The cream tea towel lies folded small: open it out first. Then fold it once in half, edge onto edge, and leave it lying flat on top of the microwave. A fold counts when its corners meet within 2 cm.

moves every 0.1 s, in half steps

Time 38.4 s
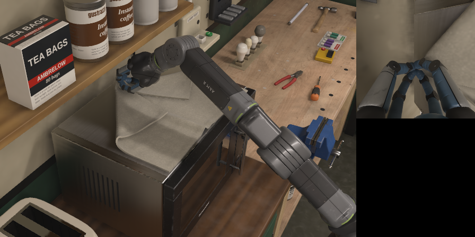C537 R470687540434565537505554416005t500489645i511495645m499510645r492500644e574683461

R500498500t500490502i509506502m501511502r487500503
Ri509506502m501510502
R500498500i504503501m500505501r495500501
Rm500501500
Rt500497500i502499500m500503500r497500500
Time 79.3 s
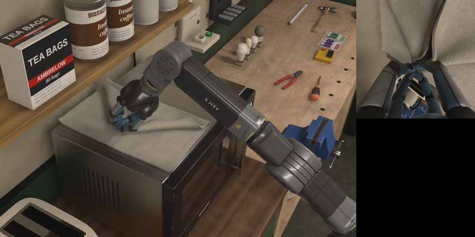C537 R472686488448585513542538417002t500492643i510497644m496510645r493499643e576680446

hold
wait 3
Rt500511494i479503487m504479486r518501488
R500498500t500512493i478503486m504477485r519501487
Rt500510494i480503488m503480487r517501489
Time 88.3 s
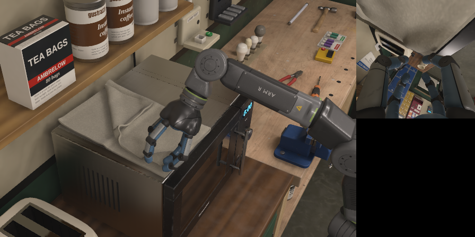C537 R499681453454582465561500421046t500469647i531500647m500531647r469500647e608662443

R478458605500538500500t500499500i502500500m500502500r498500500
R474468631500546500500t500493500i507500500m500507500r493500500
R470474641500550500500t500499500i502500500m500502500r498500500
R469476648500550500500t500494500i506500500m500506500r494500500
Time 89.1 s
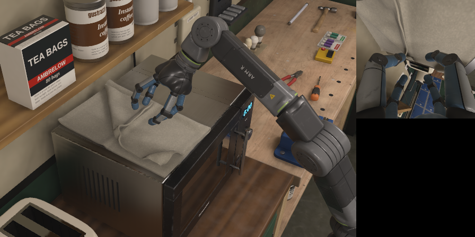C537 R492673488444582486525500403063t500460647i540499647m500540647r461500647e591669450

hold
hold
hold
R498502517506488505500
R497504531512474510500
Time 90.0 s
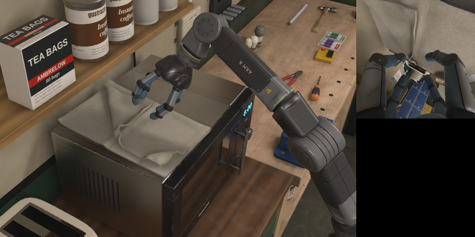C537 R491674495441579482543512410064t500460647i540499647m500540647r460500647e589670456

R496506557521452518500
R496508557521452518500i499500500
R494510559521456521500
R493516560522458524500
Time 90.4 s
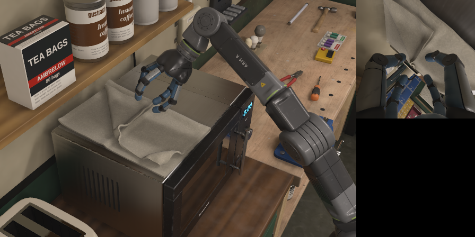C537 R490675503439576476561526425062t500461647i539500647m500539647r461500647e586674464

R490518563522460527500
R489522565523462528500
R489522565523462531500
R489522562522464530500
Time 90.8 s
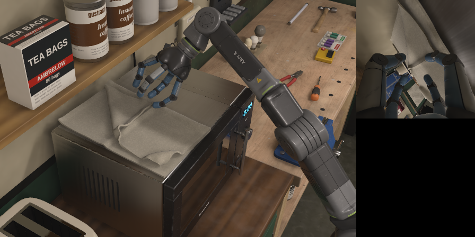C537 R489678512434570472570543443062t500461647i539500647m500539647r461500647e585676471

R493516547517472523500
hold
hold
R499502504
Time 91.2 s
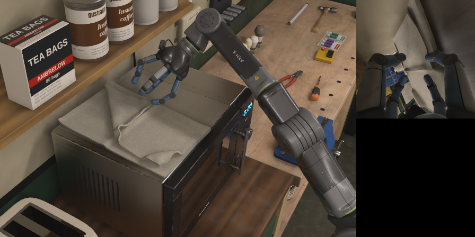C537 R488679518431566469572553455062t500461647i539500647m500539647r461500647e585679475

hold
hold
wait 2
R498518499502500494500
R497534497506500487500
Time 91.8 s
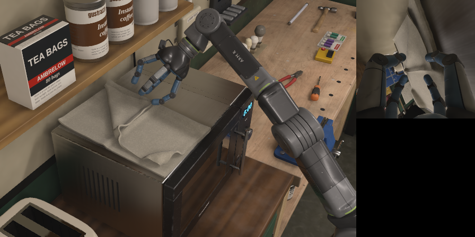C537 R488680518431566469572553455062t500461647i539500647m500539647r461500647e584679475

R494536498
R491526498
R477512493501504498500
R458504487499508504500
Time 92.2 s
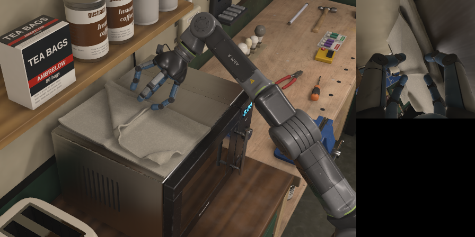C537 R487684518435570470574551456062t500461647i539500647m500539647r461500647e583680475

R442502481496512507500
R433504479496514510500
R429504478495516512500
R432504478495516512500
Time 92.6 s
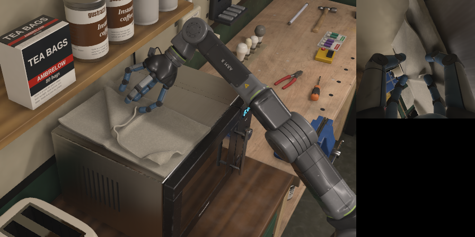C537 R478685515430567474569553451062t500461647i539500647m500539647r461500647e580681473

R448502484496512510500
hold
hold
hold
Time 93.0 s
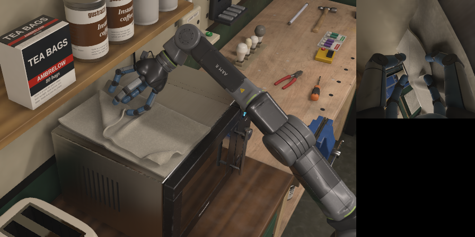C537 R471685513427564476565555447062t500461647i539500647m500539647r461500647e579682471

hold
hold
R481500494499504504500t500502500i499500500m500499500r501500500
R462500489498508509500t500503500i497500500m500497500r502500500
R446502483495512515500t500505499i494500499m500493499r506500499
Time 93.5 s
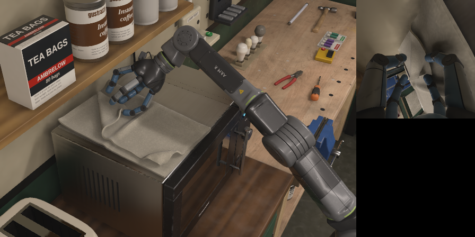C537 R468685513424562477562556445058t500463647i537500647m500537647r463500647e578682470

R438502480494514519500t500502500i498500500m500497500r503500500
R436500479494514519500t500501500i499500500
R435498478494514519500t500501500m500499500
R436498479494514519500i499500500m500499500r501500500
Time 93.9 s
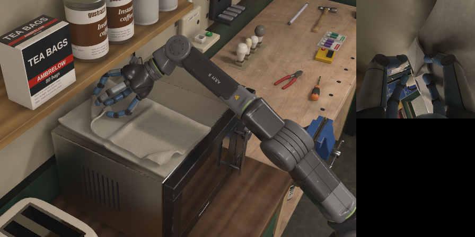C537 R459685510418554481553560439053t500465647i535500646m500534647r465500647e577682467

R439500479496514517500
R454500486
hold
hold
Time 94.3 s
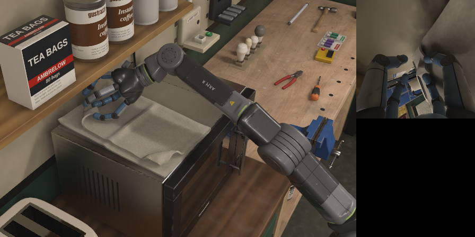C537 R452685508414548485546562436052t500466647i534500646m500534647r466500647e575683464

R496498499500502503500
hold
hold
hold
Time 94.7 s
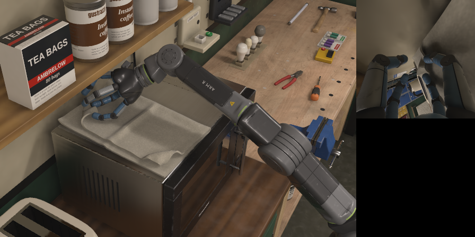C537 R452684508413547485545562436052t500466647i534500646m500534647r466500647e575683464

R480500493499504504500t500501500i498500500m500499500r501500500
R458500485499508507500t500504499i495500499m500494499r506500499
R437502478498512511500t500502500i499500500m500498500r502500500
R432500475499514513500t500505499i494500499m500494498r506500498
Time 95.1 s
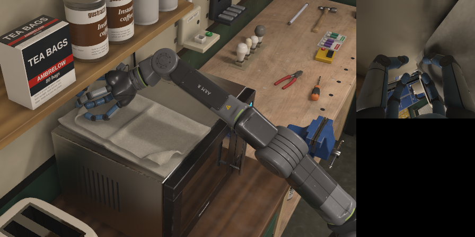C537 R446684506411544488540563434046t500469646i532500646m500531646r469500646e573684463

R432502475498516514500t500513495i482500493m500482493r518500493
R437500475499516513500t500501500i500500501m500499500r500499500
R453502481499512510500t500506498i492500497m500491497r509500497
Rt500495503i507500504m500508504r492500504
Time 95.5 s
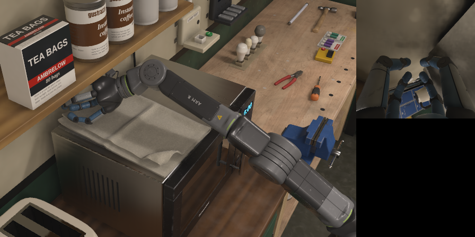C537 R437684503408539495531565431029t500476644i523500644m500521643r478500643e569688461

Ri505500502
hold
hold
Rt500499500r499500500
R500496500
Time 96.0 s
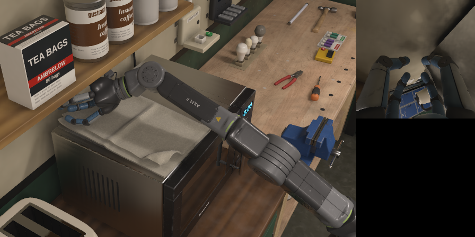C537 R436684502408538495530565431041t500471647i529500646m500528647r471500647e569688461

R503478500500502503500
R510460498t500498500i502500500m500502500r498500500
R540452490501504496500
R574452482500508484500t500498500i502500500m500503500r498500500
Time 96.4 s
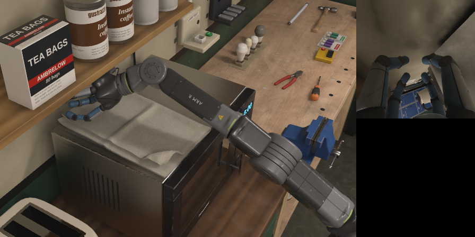C537 R438680502408538497530566431044t500469647i530500646m500530647r470500647e570687461

R607460474500510476500t500498500i502500500r498500500
R623466469501512472500t500498500i503500500m500503500r498500500
R620476456500506466500t500498500r498500500
R608484445501500459500t500498500i502500500m500503500r498500500
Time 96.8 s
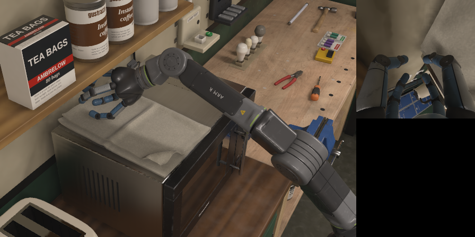C537 R455675497414550501535561429050t500467647i533500646m500533647r467500647e580676450

R596488438501496453500t500498500i502500500r498500500
R590490433501492450500t500498500i502500500m500502500r497500500
R587490430502492449500t500498500i502500500
R587492427502490449500t500498500i502500500m500502500r497500500
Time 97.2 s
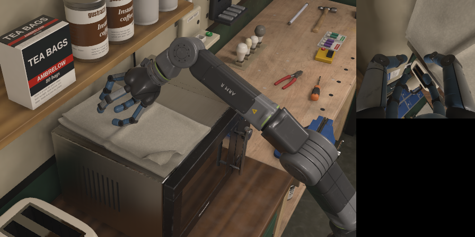C537 R469674487428569498551551431054t500465647i535500646m500535647r465500647e584673447

R588496426504486450500i502500500
R591500423504482453500t500498500i502500500m500503500r498500500
R596504419505478454500i502500500
R594504420504476459500
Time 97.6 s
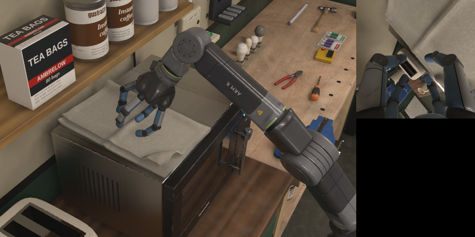C537 R483674476446584495567539437059t500463647i537500647m500538647r462500647e584673447

R572506441503480469500
R544504461
R520502483501494490500
hold
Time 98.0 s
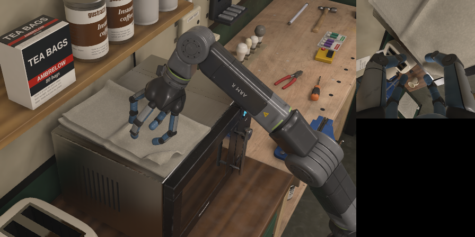C537 R490674469456589492575532442060t500462647i538500647m500538647r462500647e586672445

hold
hold
R516522469500494497500t500503500i497500500m500496500r503500500e538478472
R531542440501486496500t500505500i495500500m500494500r506500500e572462451
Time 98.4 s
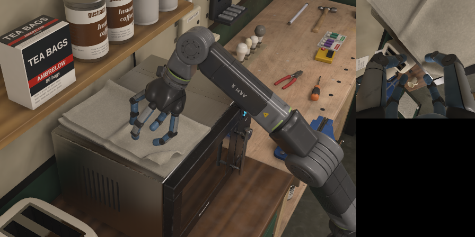C537 R491675468457590492576531443056t500464647i537500647m500536647r464500647e586672444

R540560426502484494500t500505500m500494500e590456445
R536564434502484494500t500504500i495500500r504500500
R525562458502490494500t500504499i495500499m500494498r505500498
R514554478t500502500i499500500m500497500r502500500
